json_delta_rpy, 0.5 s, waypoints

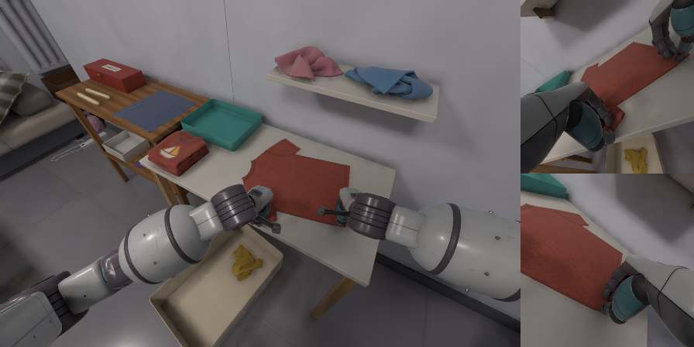R 629 -161 761, 4 -1 -100, 99 -13 4, 10, tips 22 45 151, 30 74 154, 6 76 154. L 579 91 759, 3 0 -100, -99 13 -3, 13, tips 21 -38 153, 30 -69 152, 6 -74 153. Base. Head 12 48. Camera 215 16 1382, 66 14 -74, 21 -98 0

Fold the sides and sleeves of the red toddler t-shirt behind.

{"right": {"position": {"x": 1.2, "y": -0.7, "z": -1.9}, "grip": 0.11, "thumb": {"thumb_x": 0.0, "thumb_y": -3.9, "thumb_z": 1.7}, "index": {"index_x": 0.0, "index_y": 1.3, "index_z": 1.1}, "middle": {"middle_x": 0.0, "middle_y": -0.9, "middle_z": 0.1}}, "left": {"position": {"x": 4.3, "y": 0.2, "z": -1.0}, "rotation": {"roll": -0.1, "pitch": -0.6, "yaw": 0.2}, "grip": 0.02, "thumb": {"thumb_x": 0.5, "thumb_y": -5.2, "thumb_z": -0.8}, "index": {"index_x": 0.0, "index_y": -5.3, "index_z": 1.6}, "middle": {"middle_x": 0.0, "middle_y": -2.2, "middle_z": 1.2}}, "base": {"forward": -0.1, "left": 0.0, "turn_left": 0.0}, "head": {"pan": 0.0, "tilt": 0.1}}
